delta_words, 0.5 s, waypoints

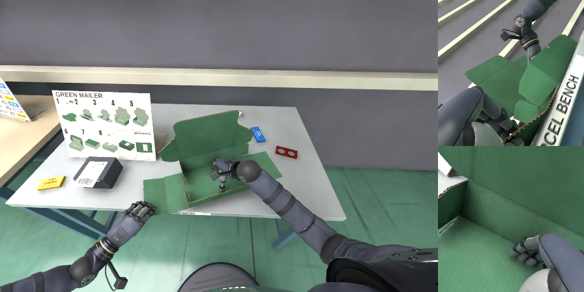R -8 604 364, -26 96 -5, -32 -4 94, 87, tips 15 -4 125, 21 97 126, 4 98 125, -13 98 122, -27 96 106. L -244 592 227, 27 47 84, -63 75 -21, 0, tips 17 -36 122, 20 -51 126, 4 -48 123, -13 -47 122, -28 -49 109. Base. Head -10 48. Camera 622, 0 74 67, 100 0 0

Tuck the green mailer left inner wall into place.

R right 1 down 18 near 3 tipnear 1 close 15t500505501i500501500m499499501r499499500l500501499 L right 17 up 23 away 9 tipnear 7 tipleft 19t501479490i499518492m501502499r500500500l500500500 B500500500 E500500
